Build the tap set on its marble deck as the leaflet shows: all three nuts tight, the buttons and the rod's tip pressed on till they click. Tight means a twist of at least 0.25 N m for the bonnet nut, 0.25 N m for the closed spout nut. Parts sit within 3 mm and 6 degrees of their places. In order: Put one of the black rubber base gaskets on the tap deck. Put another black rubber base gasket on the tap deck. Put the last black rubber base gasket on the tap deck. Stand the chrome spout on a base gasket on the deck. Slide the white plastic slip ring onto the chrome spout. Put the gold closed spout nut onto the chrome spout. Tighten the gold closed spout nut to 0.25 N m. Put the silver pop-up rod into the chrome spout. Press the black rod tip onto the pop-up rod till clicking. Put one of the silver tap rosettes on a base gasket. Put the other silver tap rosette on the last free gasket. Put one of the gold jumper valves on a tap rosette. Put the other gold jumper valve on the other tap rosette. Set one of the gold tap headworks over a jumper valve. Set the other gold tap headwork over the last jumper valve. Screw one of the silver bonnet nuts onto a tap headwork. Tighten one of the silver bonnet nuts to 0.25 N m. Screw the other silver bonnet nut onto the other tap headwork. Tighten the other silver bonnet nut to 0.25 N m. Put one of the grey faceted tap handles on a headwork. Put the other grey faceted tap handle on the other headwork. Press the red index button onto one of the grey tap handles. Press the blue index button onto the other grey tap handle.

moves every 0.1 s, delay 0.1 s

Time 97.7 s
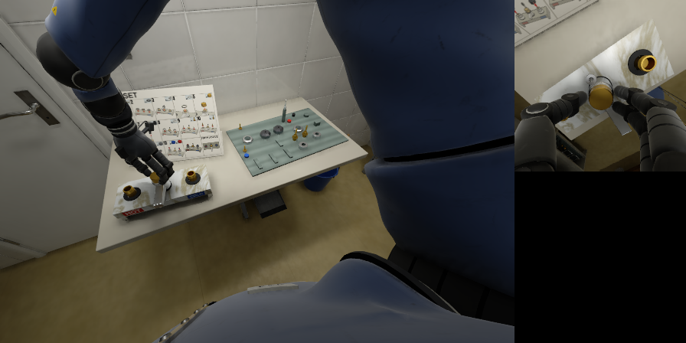C550 R416613346500600500598500480044t500466676i515533678m485533678e506464352

R500499498500447501500
R501499497500446501500
R500499498500446500500e490486480
R500499499500447500500
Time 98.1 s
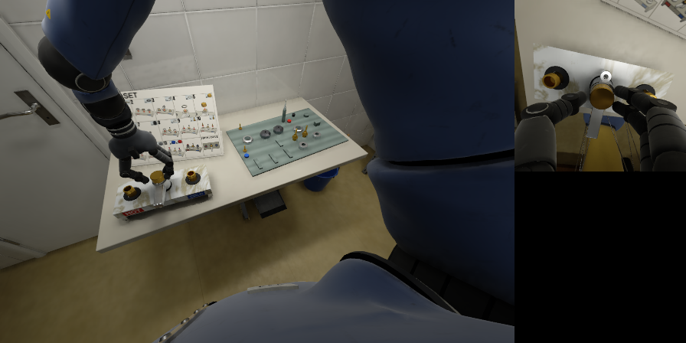C550 R416614346500600500584500554044t500466676i515533678m485533678e503458344

R500499498500446500500t500505500i500495500m500494500
R501499499500447501500e490488480
R500499499500453501500i500495500
R500499499500473501500t500505500i500501500m500500499
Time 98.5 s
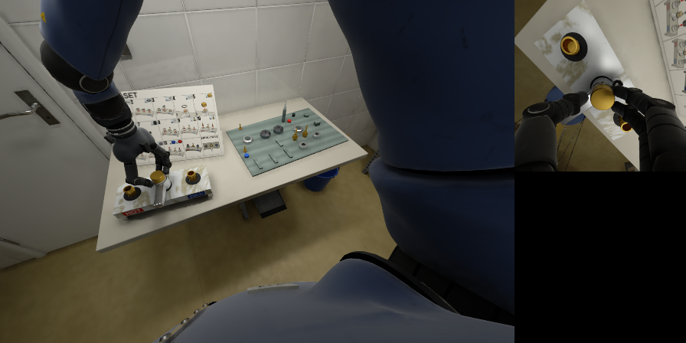C550 R416614346500600500522500597038t500469676i515530678m485529678e498452334

R500499498500491500500m500501500
Rt500504500
Rt500504499i500494499m500494499
Rt500511496i500487497m500487497
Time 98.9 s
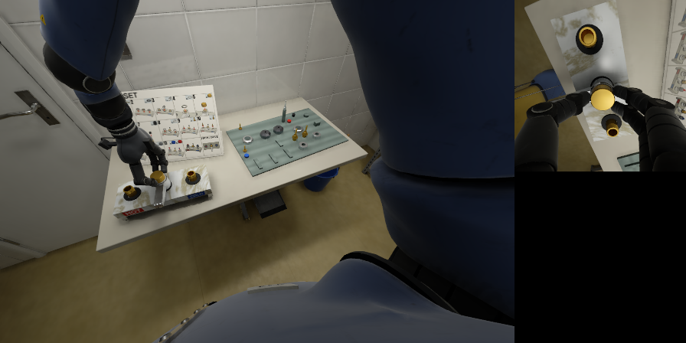C550 R416613345500600500498500600035t500473677i515531678m485530678e497450331

Rt500518493i500482495m500481494
R500500499t500519492
R500501499i500483495m500482494
Rt500519493
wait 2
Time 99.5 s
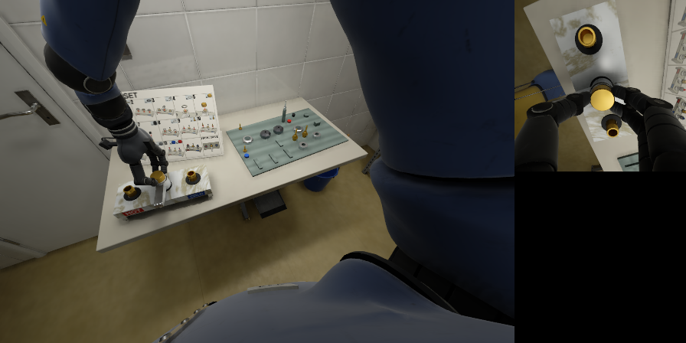C549 R416614346500600500498500600031t500474676i515528678m485527678e497450332

R499500499500520500500
R499500499500541500500
R499500500500551500500e510515523
R499500500500552500500
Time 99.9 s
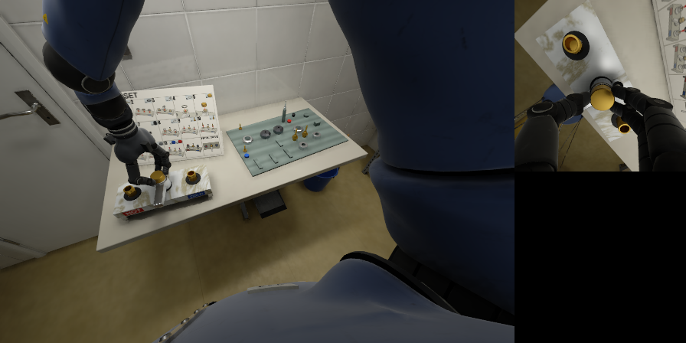C549 R416614346500600500534500594031t500474676i515528678m485527678e499452336

R499500500500553500500e509516523
R500500500499553500500
R500500500499553499500e508517522
R500499500500553499500
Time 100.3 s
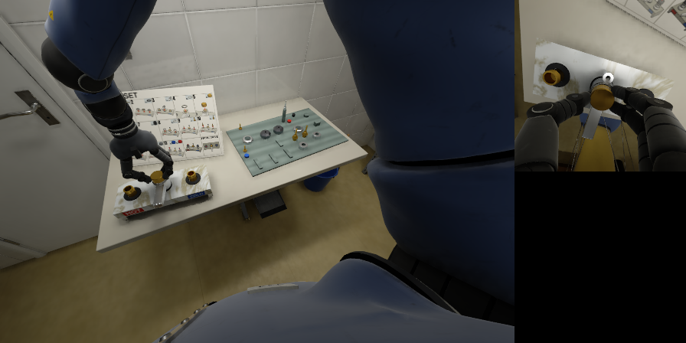C550 R416614346499600500590501545030t500474676i515527678m485526678e503458345

R501499499500552499500
R501499499500552499500e508518520
R501499499500552499500
R501499499500552499500e506518517
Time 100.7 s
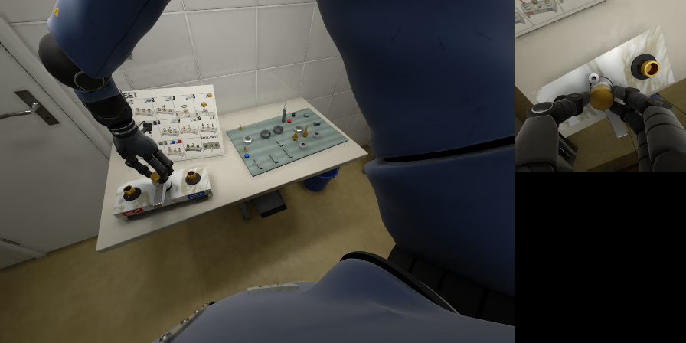C550 R416614346500600500596500471030t500473676i515527678m485526678e507465352

R501499499500552500500
R501499499500552499500e506519517
R502499498500552499500i500486496m500485496
R501499498500552499500e505518515
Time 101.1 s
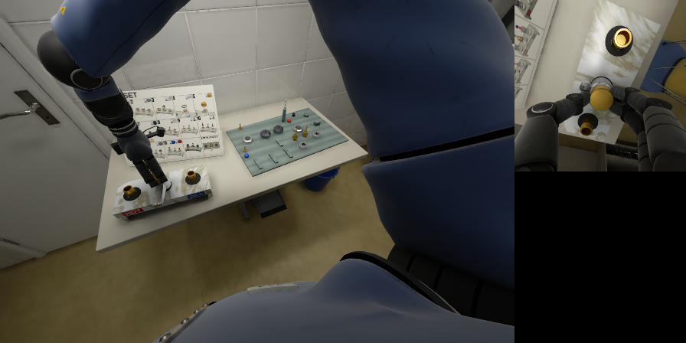C550 R416614347500600500550500414030t500473676i515526678m485526678e510472359

R501499498499552500500
R501499498499551500500e505518514
R501499498499551499500
R501499497500550499500
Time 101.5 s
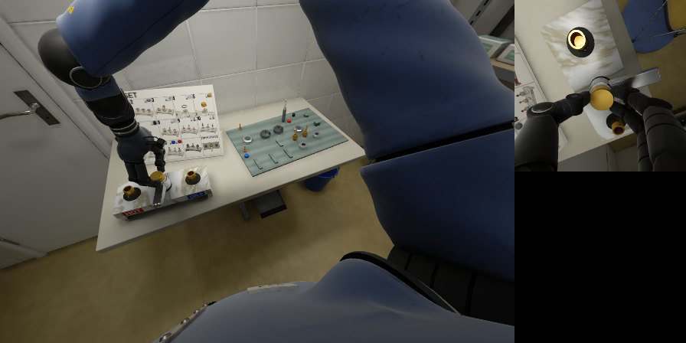C550 R416614347499600500478500403031t500473676i515527678m485526678e513479365

R501499497500542499500e502516510
R500499497500534500500
R500499497499530500500
R500499497499528500500e501510505
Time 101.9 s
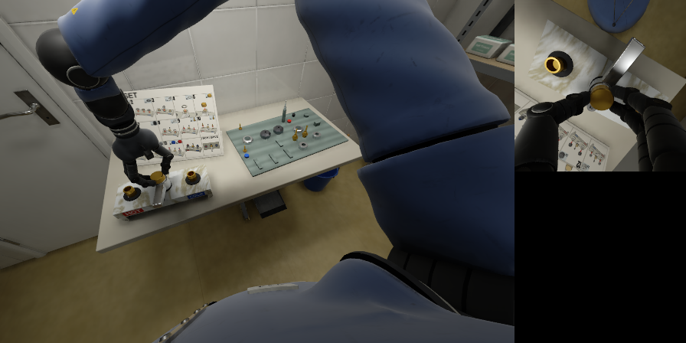C550 R417614346500600500428500431030t500473676i515527678m485526678e514485369

R500499497500528499500
R500499497500528499500
R500499497500528500500
R500499497500528500500
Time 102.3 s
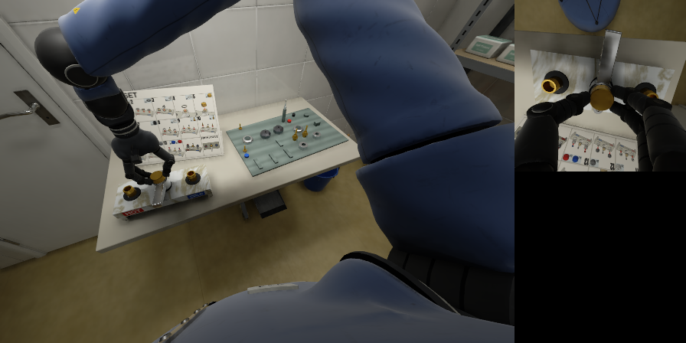C550 R417614346500600500406500465030t500474676i515526678m485527678e515489372

R499499498500529500500m500483494e501509505
R499499498499528500500
R499499499500521500500
R499499499500498500500
